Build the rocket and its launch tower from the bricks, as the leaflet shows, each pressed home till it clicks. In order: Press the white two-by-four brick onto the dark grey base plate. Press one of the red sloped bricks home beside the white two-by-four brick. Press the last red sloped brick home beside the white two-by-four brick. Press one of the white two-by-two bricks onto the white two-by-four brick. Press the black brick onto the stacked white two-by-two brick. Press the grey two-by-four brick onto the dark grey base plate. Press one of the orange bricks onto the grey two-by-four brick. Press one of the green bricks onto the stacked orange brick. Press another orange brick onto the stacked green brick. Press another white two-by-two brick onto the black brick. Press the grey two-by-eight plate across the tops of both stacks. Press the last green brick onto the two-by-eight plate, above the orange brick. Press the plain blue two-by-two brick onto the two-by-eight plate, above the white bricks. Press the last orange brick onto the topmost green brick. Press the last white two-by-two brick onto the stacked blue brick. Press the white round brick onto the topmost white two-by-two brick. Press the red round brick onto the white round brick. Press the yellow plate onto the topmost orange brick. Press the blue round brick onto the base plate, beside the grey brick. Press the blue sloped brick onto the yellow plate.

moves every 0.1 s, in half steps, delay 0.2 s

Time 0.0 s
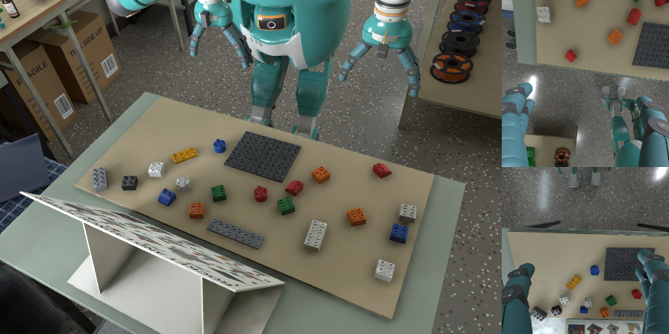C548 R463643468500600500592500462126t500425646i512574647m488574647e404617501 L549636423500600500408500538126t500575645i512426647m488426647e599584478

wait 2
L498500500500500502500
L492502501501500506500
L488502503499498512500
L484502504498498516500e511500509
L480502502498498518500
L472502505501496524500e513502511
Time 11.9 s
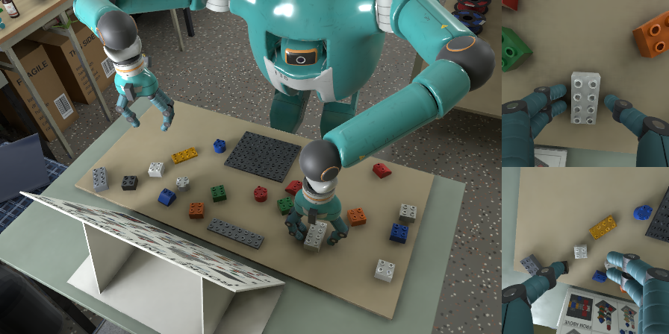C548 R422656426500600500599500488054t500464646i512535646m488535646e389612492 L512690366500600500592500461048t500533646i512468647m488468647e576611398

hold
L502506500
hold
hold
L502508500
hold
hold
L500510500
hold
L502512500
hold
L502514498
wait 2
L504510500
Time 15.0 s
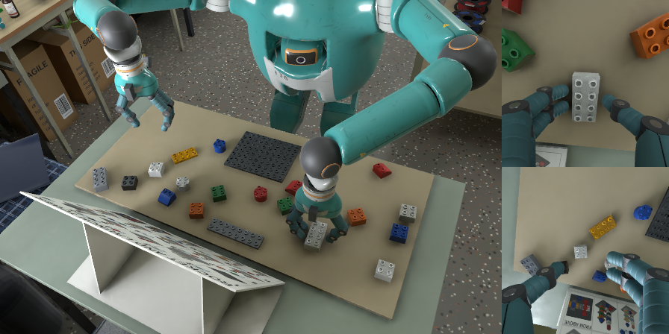C548 R422656426500600500599500488054t500464646i512535646m488535646e389612492 L512688366500600500592500461041t500530646i512471646m488471646e577611399

Lt500496500i500504500m500504500
Lt500495500i500504500m500505500
Lt500496500i500504500m500505500
Lt500496500i500504500m500505500
Lt500496500i500505500m500505500
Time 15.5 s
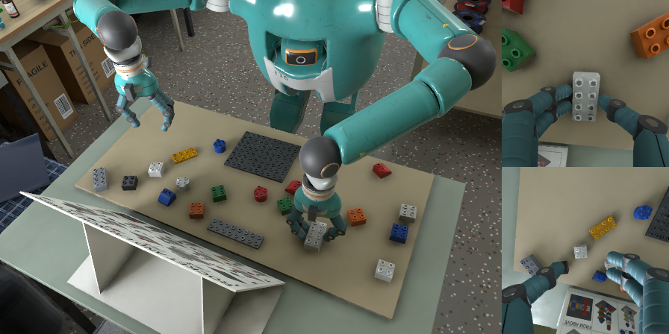C548 R422656426500600500599500488054t500464646i512535646m488535646e389612492 L512688366500600500592500461031t500524645i512476646m488476646e577611399

R500500500 Li500505500
L502504500t500491497i500507498m500507498
Lt500482493i500514495m500514495
Lt500480492i500515494m500516494
Lt500488495i500510497m500511497
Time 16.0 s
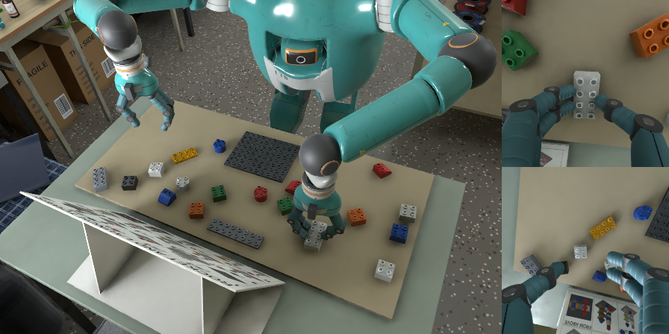C548 R422656426500600500599500488054t500464646i512535646m488535646e389612492 L512686366500600500592500461022t500520645i512480646m488480647e577610399

Lt500494499i500506499m500507499
Lt500504503i500500501m500500501
Lt500508505i500497502m500497502
L504506500t500509504i500496502m500495502
L504508500t500509504i500495502m500495502
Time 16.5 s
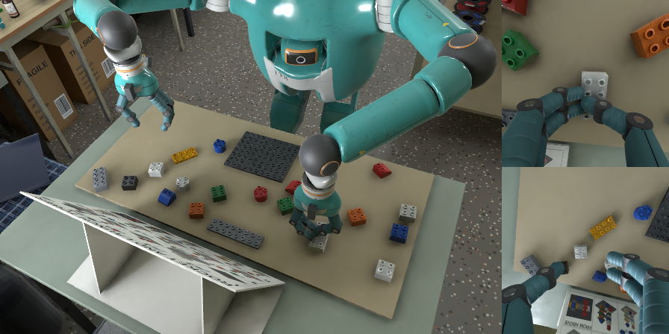C548 R422656426500600500599500488054t500464646i512535646m488535646e389612492 L512687366500600500592500461000t500504639i512491643m488491643e577610399

L506510497t500518504i500487502m500486502
L510510497t500526505i500479502m500479502
L512510497t500526504m500481501
L512512497
Lt500513502
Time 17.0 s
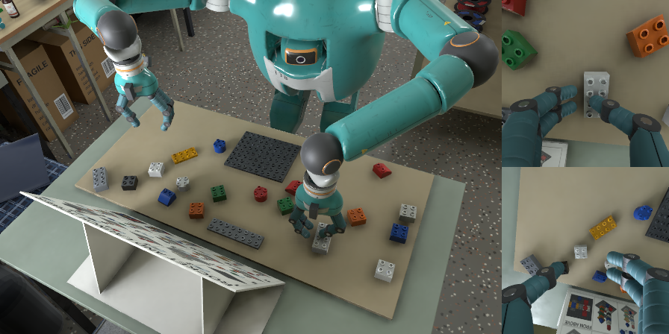C548 R422656426500600500599500488054t500464646i512535646m488535646e389612492 L513686366500600500592500461022t500517643i512478646m488478646e578610399

Lt500507501
Lt500503501
Li500499500
hold
Lt500500501
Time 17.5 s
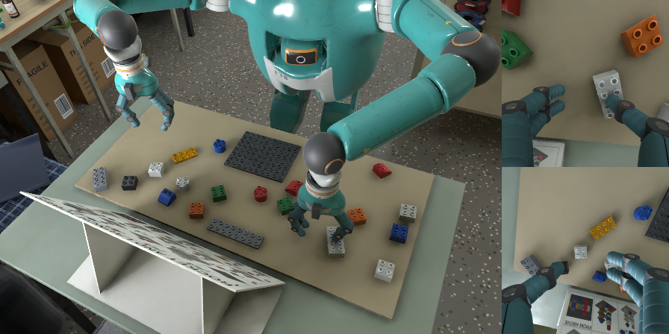C548 R422656426500600500599500488054t500464646i512535646m488535646e389612492 L514685365501600499592499461051t500535645i512467647m488466647e578610399

hold
L502510500
L502504500
L502496500
L500486500
L500476500
L500472500
L506476497500492500500
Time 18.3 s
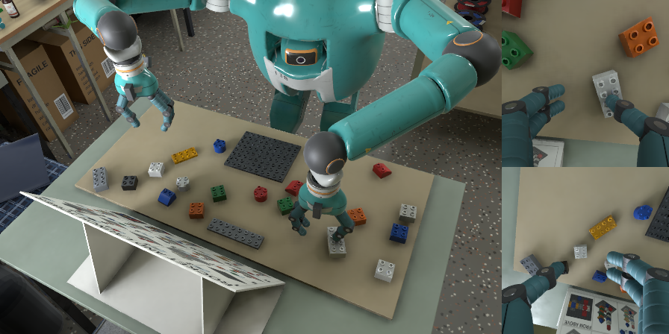C548 R422656426500600500599500488054t500464646i512535646m488535646e389612492 L514684365501600500592500461052t500535646i512466647m488466647e579609399

L511484495500480500500
L517492492500472500500
L521498491500470500500e513490504
L523500489500472500500
L521500489500476500500
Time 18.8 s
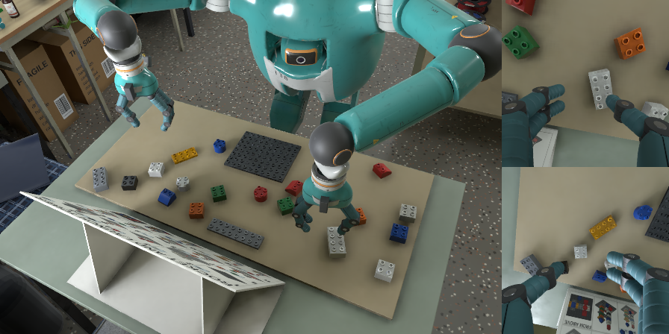C548 R422656426500600500599500488054t500464646i512535646m488535646e389612492 L517679364500600500596500474052t500535646i512466647m488466647e581607400

L517504494500480500500
L513500494500484500500
hold
L502500500500496500500
L500500500
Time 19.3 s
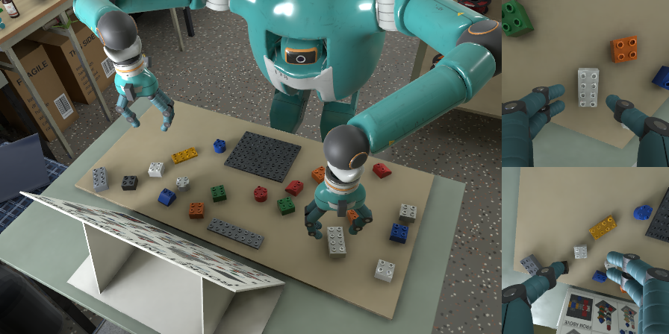C548 R422656426500600500599500488054t500464646i512535646m488535646e389612492 L522679362500600500600500495052t500535646i512466647m488466647e584606400

hold
Lm500501500
L500504500
L500510500t500499500i500501500m500502500
L500516502t500497500i500503500m500502500
L500520502t500499500i500501500m500501500
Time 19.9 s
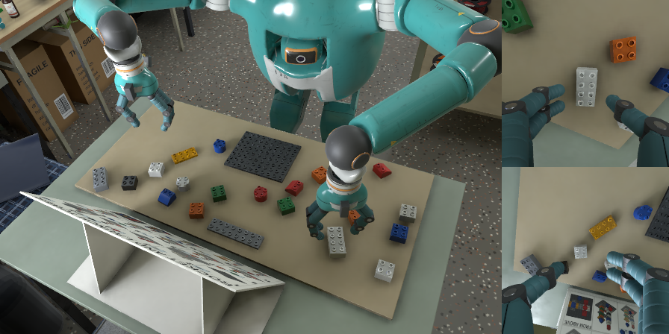C548 R422656426500600500599500488054t500464646i512535646m488535646e389612492 L522679362500600500600500497052t500535646i512466647m488466647e585606401

L502522502t500497500i500502500m500502500
L502524502t500498500i500502500
L502524500500498500500t500497500m500502500
L502522500t500499500i500501500
L502516500i500501500
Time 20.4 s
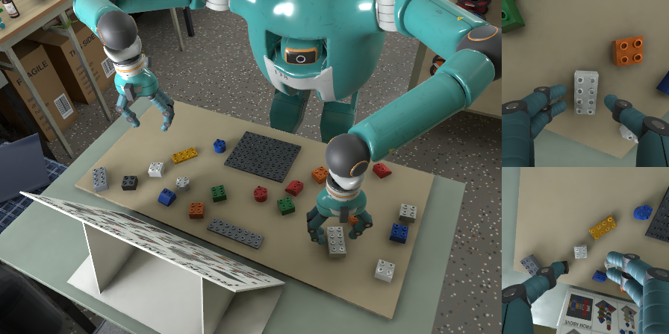C548 R422656426500600500599500488054t500464646i512535646m488535646e389612492 L522684362500600500600500497047t500532646i512468647m488468647e585608400

L500510500m500501500
L500506500
hold
hold
L500502500t500498500i500502500m500502500
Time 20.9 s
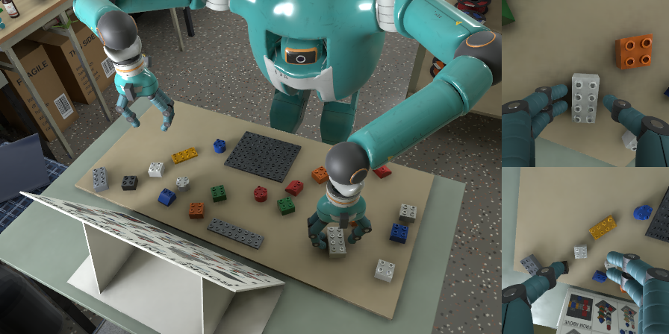C548 R422656426500600500599500488054t500464646i512535646m488535646e389612492 L523688362500600500600500498044t500531646i512470647m488470647e584610400

L500504500t500496499i500503499m500503499
Lt500487497i500509498m500509498
Lt500495500i500505500m500505500
Lt500497501i500504501m500504501
Lt500499501i500503501m500503501
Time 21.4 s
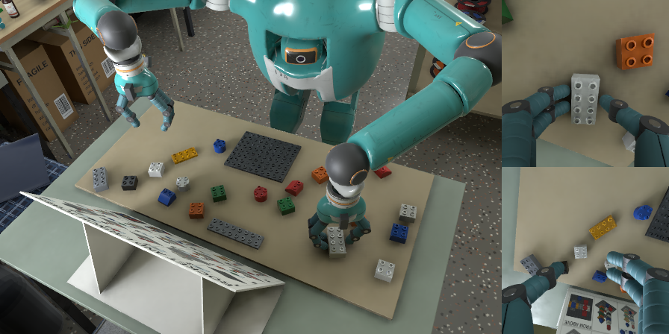C548 R422656426500600500599500488054t500464646i512535646m488535646e389612492 L523689362500600500600500498032t500524644i512475646m488475646e584611400

Li500502500m500502500
Lt500487496i500510497m500510497
Lt500499500i500503500m500503500
Lt500494498i500505499m500505499
Lt500488496i500509498m500509498
hold
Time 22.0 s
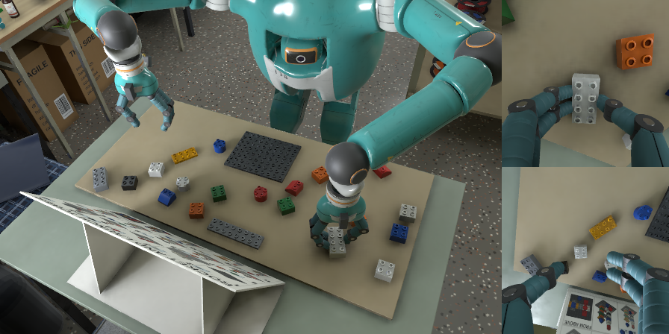C548 R422656426500600500599500488054t500464646i512535646m488535646e389612492 L522688362500600500600500498025t500521645i512479646m488479646e584610400

Lt500490497i500508498m500508498
Lt500493498i500506499m500506499
Lt500495498i500504499m500504499
Lt500496499i500503500m500503500
Lt500497499i500502500m500502500
Lt500498500i500502500m500502500
Lt500497499
L500502500t500493498i500506499m500506499
L502498500t500490497i500508498m500508498
L502490498t500490497i500508498m500508498
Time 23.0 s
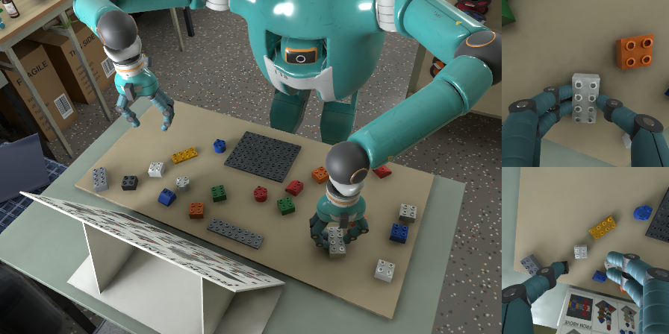C548 R422656426500600500599500488054t500464646i512535646m488535646e389612492 L523688362500600500600500498025t500521645i512479646m488479646e584610400

L500480498e500484502
L498466500t500493498
L498460502t500495499i500505499m500505499
L497458504t500496499i500504499m500504499
L495466509t500496499i500503499m500503499
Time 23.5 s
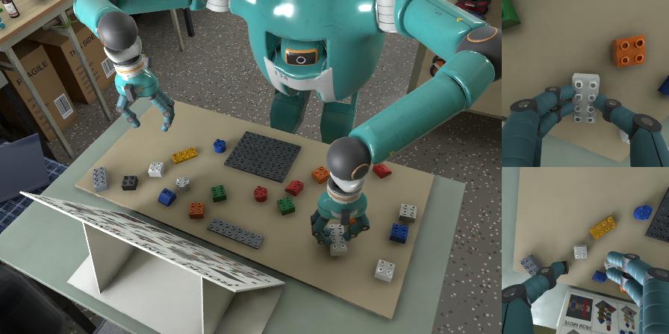C548 R422657426500600500599500488054t500464646i512535646m488535646e389612492 L523684362500600500600500498021t500519645i512481646m488481646e585608400

L497480506t500497499i500502500m500502500
Lt500498499i500501500m500501500
L500500500
Lt500499499
Lt500499500i500501500m500501500
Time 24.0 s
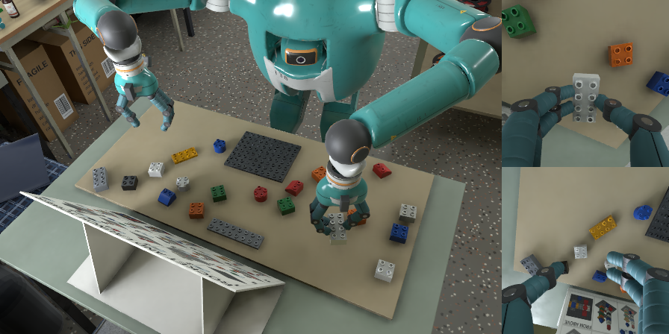C548 R422656426500600500599500488054t500464646i512535646m488535646e389612492 L522677364500600500600500498022t500520645i512480647m488480647e585605401

hold
Lt500497499i500502499m500502499
Lt500498499
hold
L500500502t500498500
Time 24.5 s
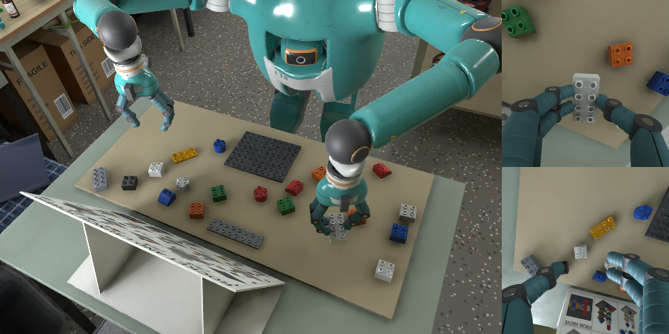C548 R422656426500600500599500488054t500464646i512535646m488535646e389612492 L522677363500600500600500498023t500520645i512480647m488480647e585605401

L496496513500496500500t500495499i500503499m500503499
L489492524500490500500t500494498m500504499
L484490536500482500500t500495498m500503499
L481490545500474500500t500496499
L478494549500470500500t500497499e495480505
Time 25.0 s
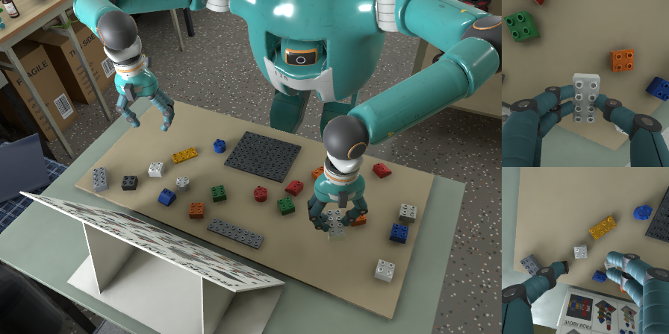C548 R422656426500600500599500488054t500464646i512535646m488535646e389612492 L521676365500600500600500500022t500520645i512481646m488481646e586604401

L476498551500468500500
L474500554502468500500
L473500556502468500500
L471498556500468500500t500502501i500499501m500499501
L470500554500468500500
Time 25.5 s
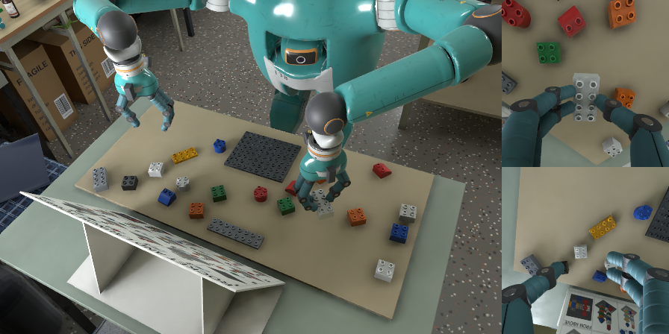C548 R422656426500600500599500488054t500464646i512535646m488535646e389612492 L515675380500600500596500529019t500518645i512482646m488482646e584600402

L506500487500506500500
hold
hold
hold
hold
